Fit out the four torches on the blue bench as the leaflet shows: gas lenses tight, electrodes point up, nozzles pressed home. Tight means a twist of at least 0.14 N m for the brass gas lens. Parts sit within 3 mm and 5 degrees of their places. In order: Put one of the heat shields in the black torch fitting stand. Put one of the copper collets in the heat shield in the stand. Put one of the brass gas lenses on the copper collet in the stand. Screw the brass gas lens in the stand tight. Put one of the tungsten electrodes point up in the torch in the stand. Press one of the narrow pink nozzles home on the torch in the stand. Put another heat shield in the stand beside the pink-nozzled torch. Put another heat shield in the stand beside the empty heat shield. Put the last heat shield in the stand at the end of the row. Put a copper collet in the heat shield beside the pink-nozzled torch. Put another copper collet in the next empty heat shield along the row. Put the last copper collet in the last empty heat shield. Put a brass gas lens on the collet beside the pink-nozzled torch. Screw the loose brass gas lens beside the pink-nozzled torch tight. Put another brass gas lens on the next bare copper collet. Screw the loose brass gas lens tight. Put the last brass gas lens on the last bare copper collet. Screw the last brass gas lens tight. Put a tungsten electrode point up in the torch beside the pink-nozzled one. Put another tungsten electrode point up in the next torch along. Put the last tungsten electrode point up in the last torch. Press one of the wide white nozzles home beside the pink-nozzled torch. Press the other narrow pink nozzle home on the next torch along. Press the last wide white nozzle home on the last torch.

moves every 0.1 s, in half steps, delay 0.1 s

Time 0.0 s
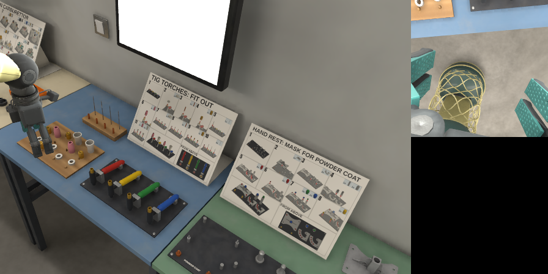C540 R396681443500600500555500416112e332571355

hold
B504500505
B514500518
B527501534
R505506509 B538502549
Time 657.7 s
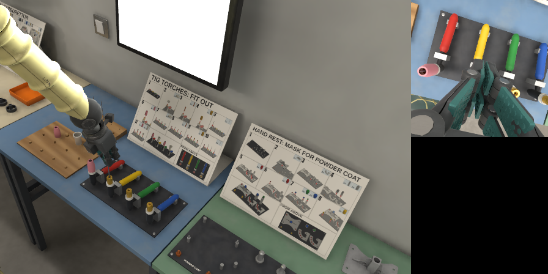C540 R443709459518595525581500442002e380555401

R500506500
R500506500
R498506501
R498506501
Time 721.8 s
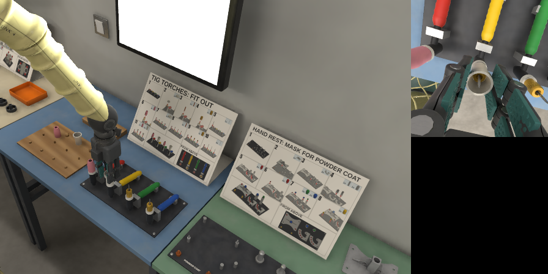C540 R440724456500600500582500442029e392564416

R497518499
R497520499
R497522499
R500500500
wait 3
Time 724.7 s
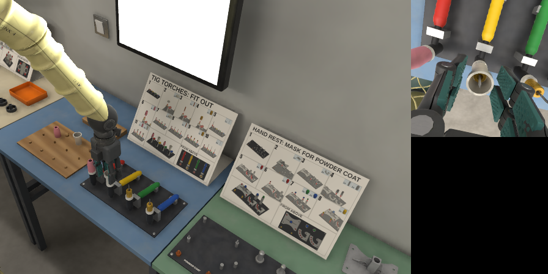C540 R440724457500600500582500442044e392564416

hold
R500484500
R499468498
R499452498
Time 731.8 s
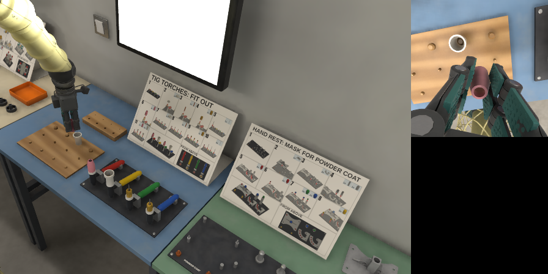C540 R397718509500600500549501413021e389569430

R567468440497476499500
R566474438499476498500
R565478436499474498500
R564486432499474498500e553502420
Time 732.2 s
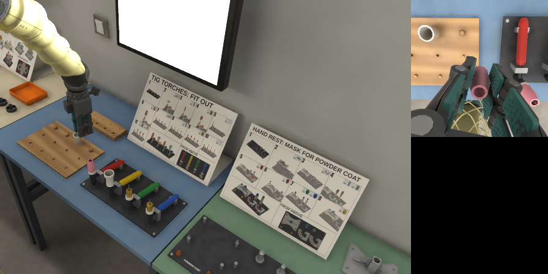C540 R412711495499600500564501423021e401566413

R563492431500476500500
R564498428498476501500
R563498431497478499500
R561496431499486498500
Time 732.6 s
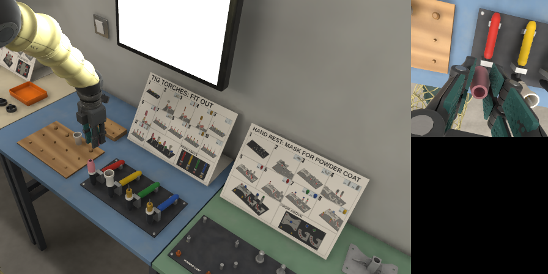C540 R427709480499600501578501437021e413568394

R561498429e525508430
R563498429
R564498432e518510435
R559498437
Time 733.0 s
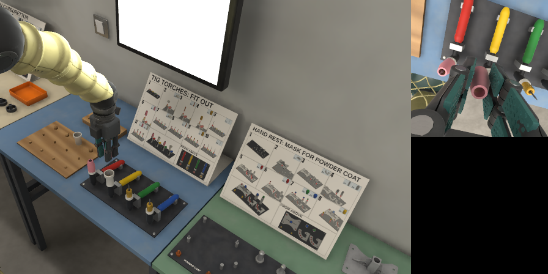C540 R440709464499600501582501442021e419570378

R554498441
R547498445e510510453
R542500454
R532508462
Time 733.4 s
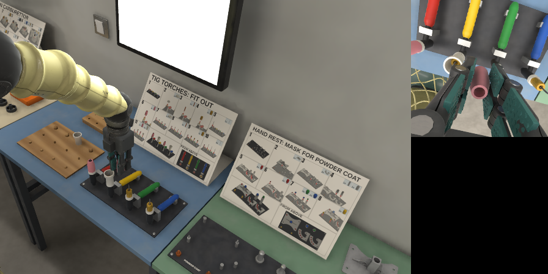C540 R453709451499600501582501442021e423573365

R523512470
R514514480e508508493
R508512488
R504508494
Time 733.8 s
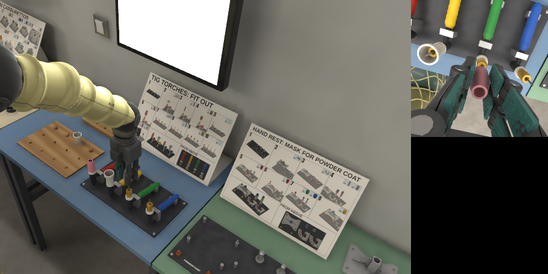C540 R458711444499600500582501442021e424575360

hold
hold
hold
hold
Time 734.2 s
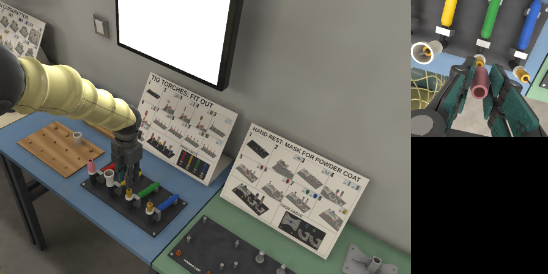C540 R459712443500600500582500442021e425575360

hold
R498502501
R497506503
R499510503
R500510500
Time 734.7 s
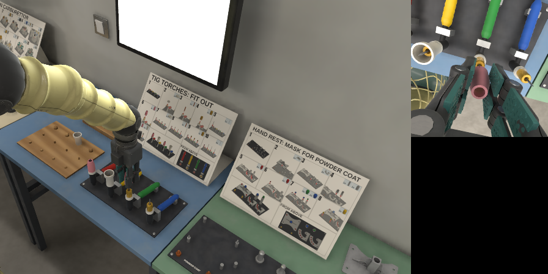C540 R459713443500600500581500442021e425575360

R500510500
R498510501
R498510501
R498510501
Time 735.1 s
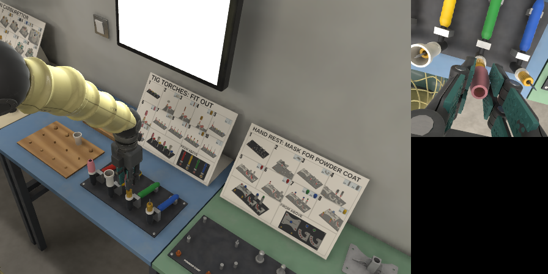C540 R459716443500600500582500442021e426576362

R498510501
R498510501
R500510500
R500510500
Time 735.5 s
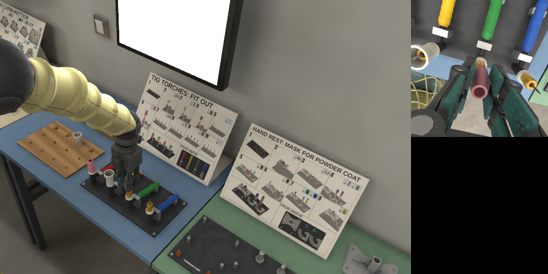C540 R459718443500600500582500442021e427576364

R500508500
R500506500e504504500
R498504501
R498504501
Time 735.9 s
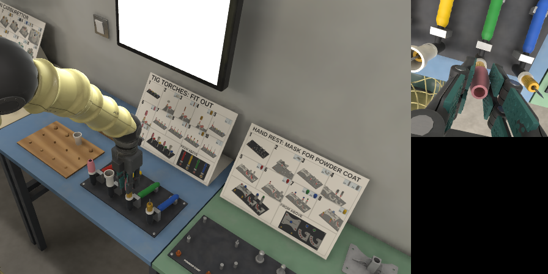C540 R459720443500600500581500442021e428577365

R498504501
R500504500
R500504500
R500506500
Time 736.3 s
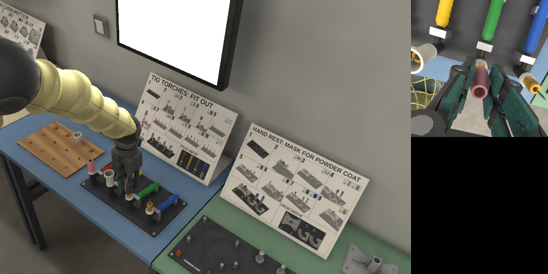C540 R459721443500600500581500442021e428577365

R498506501
R498504501
R500504500
R500504500
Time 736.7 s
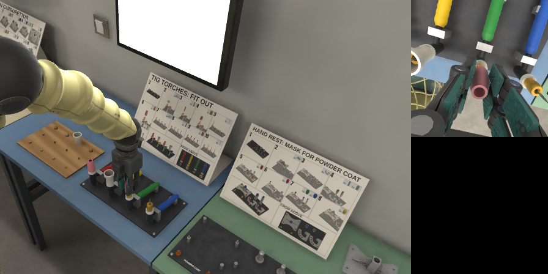C540 R459723443500600500581500442021e429578366

R500504500
R498504501
R498504501
R498504501
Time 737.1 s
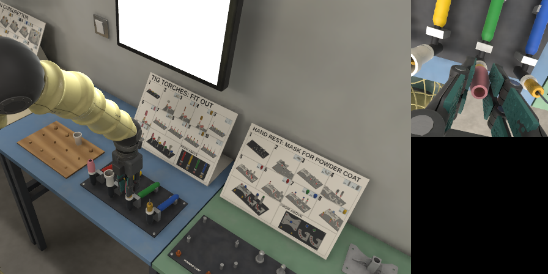C540 R459724443500600500581500442021e429578367

R500504500
R500506500
R498506501
R498504501
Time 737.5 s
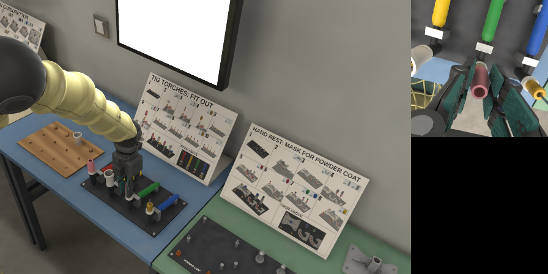C540 R459725443500600500582500442021e430578368

R498504501
R499504498
hold
R498500501
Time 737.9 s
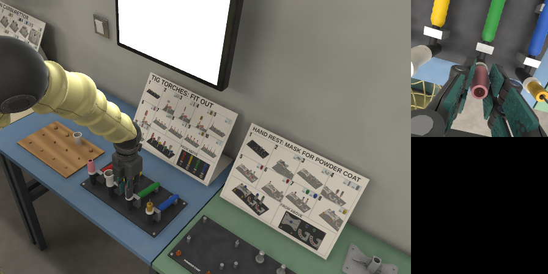C540 R459726443500600500582500442021e430579369

hold
hold
hold
hold
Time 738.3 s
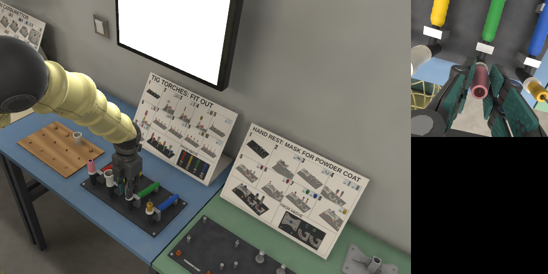C540 R459726443500600500581500442021e430579369

R500500500
hold
R498502501
R498504501e504504500
hold
R498504501
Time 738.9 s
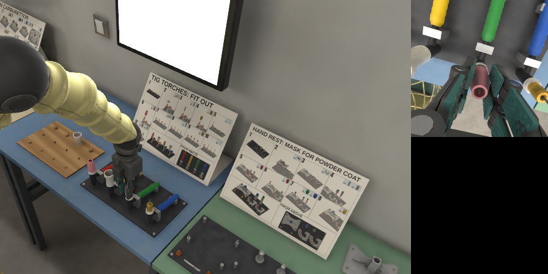C540 R459727443500600500582500442021e430579369

hold
R498504501
R498506501
hold
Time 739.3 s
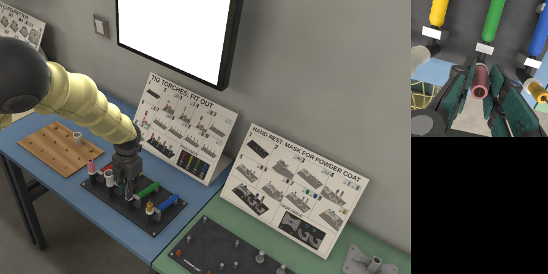C540 R459727443500600500581500442021e431579369

R498508501
R498508501
R498508501
R498510501
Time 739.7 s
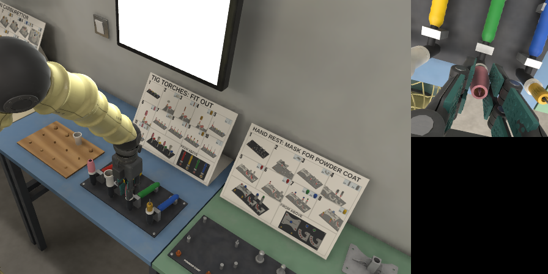C540 R459728443500600500581500442021e431579370

R498510501
R498508501
R498508501
R498508501
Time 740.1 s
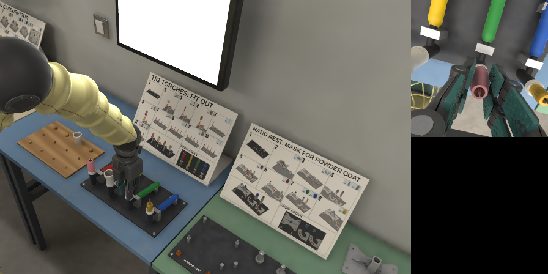C540 R459728443500600500581500442021e431579370

R498510501
hold
R498512501
R498514501
R498516501
hold
R498518501
R498520501
hold
R500500500
hold
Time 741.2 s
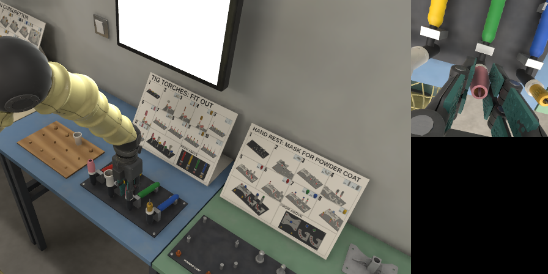C540 R459729443500600500581500442021e431580370

hold
hold
hold
hold
R498500501
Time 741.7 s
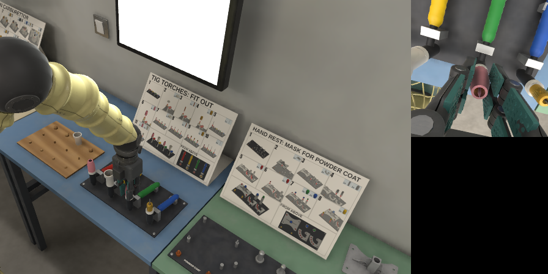C540 R459728443500600500582500442021e431579370

R498498501
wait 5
R498498501500500500515
hold
hold
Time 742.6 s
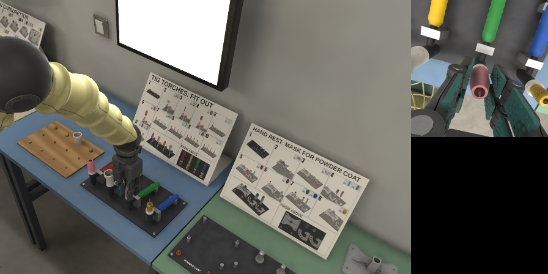C540 R459728443500600500582500442035e431579370

hold
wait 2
R500486500
R500470500
R498454501
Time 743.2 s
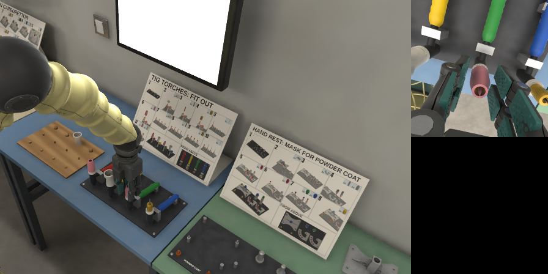C540 R459727443499600500582500442036e430579369

R496442501
R490432512e473480470
R481432524
R466456545
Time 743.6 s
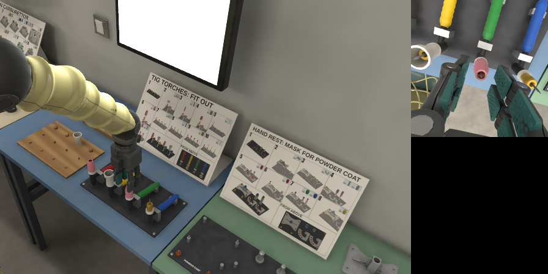C540 R458715444500600501582501442036e425575363

R450486564498500501505e487486554
R443502575
R443504575500500500503
R442504572e487494567
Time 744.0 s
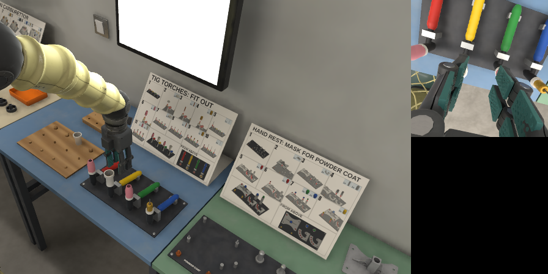C540 R448710457500600499582500442042e421571372

R439502571
R440504572
R443504574
R443502574501500502505e486502563
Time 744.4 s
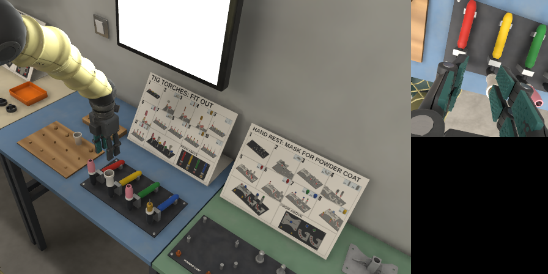C540 R436710472500600499581499442041e416569388

R442502572501500502505
R443506569
R441508570e479506564
R442510572
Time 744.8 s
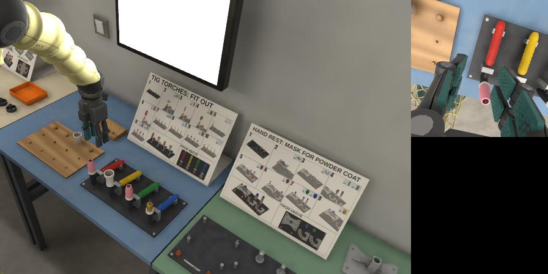C540 R423711488500600499581500442045e411569404

R444516571
R446520570
R443522569502500499505e477516569
R443520569
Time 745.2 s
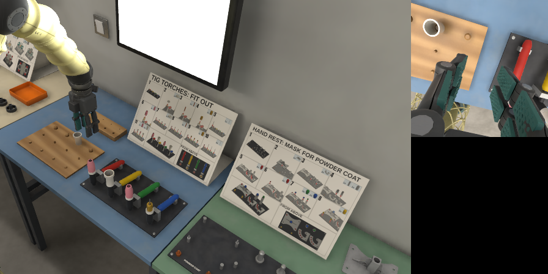C540 R411714504500600499581500442045e405572420

R443522569
R445526564503500501497
R452530559
R468542540
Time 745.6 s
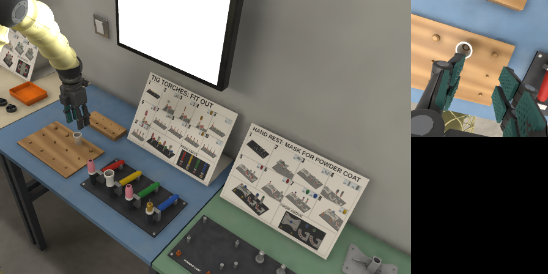C540 R398720519500600499581500442049e399576435

R484554519
R496552506
R500542500
R499532498500500500500e508520516
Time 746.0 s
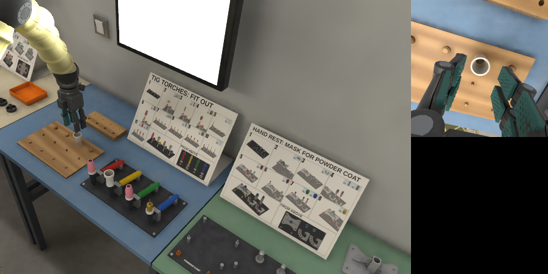C540 R394730525500600500581500442047e396582445

R500522500
R503512501
hold
hold
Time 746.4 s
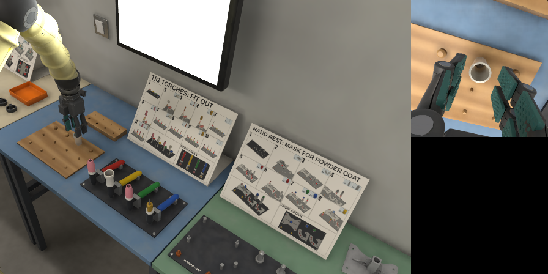C540 R394735525500600500581500442047e397585448

hold
R500510500500500500503
R500522500500500500496
R500530500
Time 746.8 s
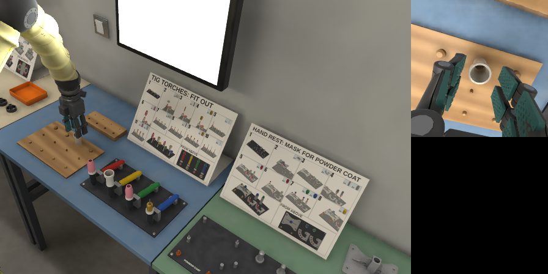C540 R394737525500600500582500442050e397585449

R500530500
R499526498
R499520498
hold
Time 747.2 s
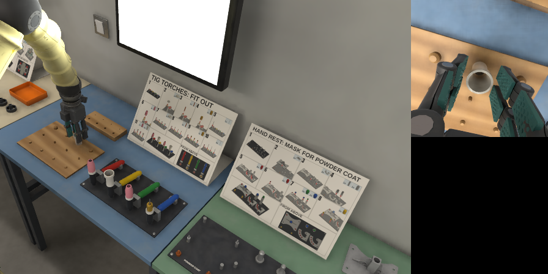C540 R394743524500600500581500442043e397589452

hold
R498498501500500500460
R498500501500500500460
R500500500500500500460
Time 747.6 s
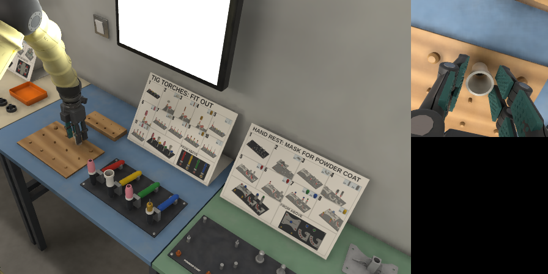C540 R394744524500600500581500442032e397589453

R500500500
hold
hold
R500488500
R500472500
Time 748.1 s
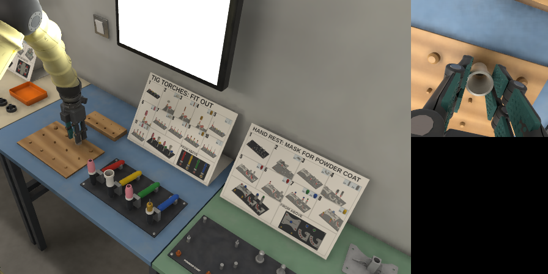C540 R394744524500600499581500442029e397589453

R500456500
R501446497
R508434488
R520428475e517462438
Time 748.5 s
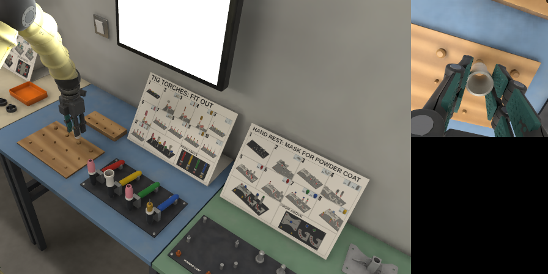C540 R394733524500600500581500442029e397584448

R537434458
R549448445
R555456438
R555460436
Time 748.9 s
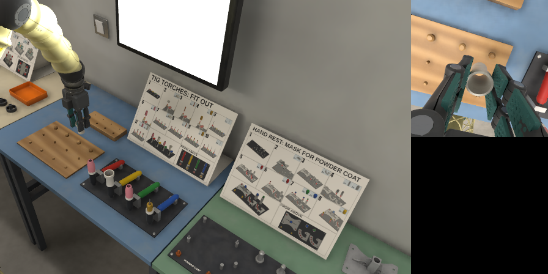C540 R403720514499600500581501442029e401576433

R555458436e532478421
R557458435
R557460435
R557464435
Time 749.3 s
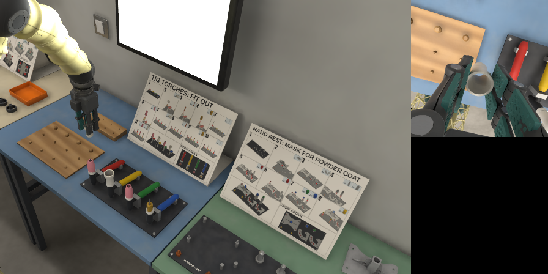C540 R415711500499600500582501442029e408571415

R558472433
R561484431e527498425
R565492430
R566498432
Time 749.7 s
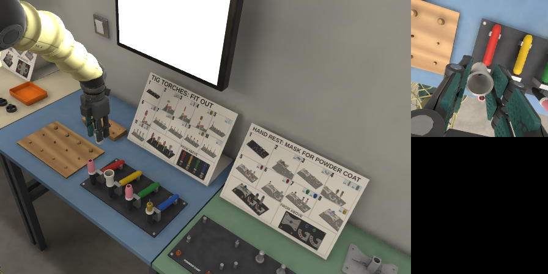C540 R429706485499600500581501442029e413569398

R561500431
R561500429e524508433
R563496429
R564496426
